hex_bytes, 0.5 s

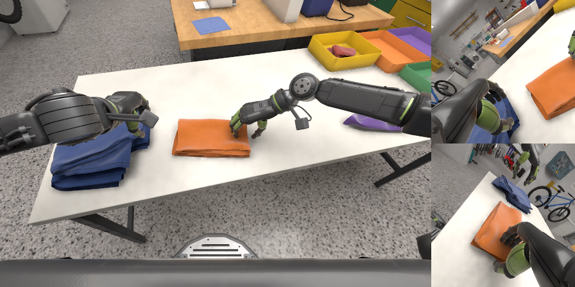R 99 479 368, -12 99 0, -99 -12 4, 43, tips 15 18 124, 21 76 125, 4 75 125, -12 76 122, -27 78 110. L -193 368 322, 0 98 20, -2 20 -98, 46, tips 15 -17 124, 21 -77 126, 4 -77 125, -13 -78 121, -27 -79 110. Base. Head 0 55. Camera 509, 0 82 57, 100 0 0

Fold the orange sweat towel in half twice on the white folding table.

8038068478008008008BB800800800800800800800800800800800800800800800800800800800800800857800800800800800800800800800800800800800800800800800800800800
